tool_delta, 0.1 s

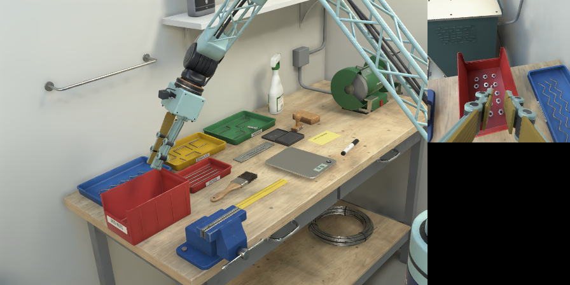R -228 684 1393, -48 85 -23, -43 0 90, 25. Base. Camera 873, -3 42 91, 100 7 0

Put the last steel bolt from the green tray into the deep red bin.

R460532474495499511500 B500500500
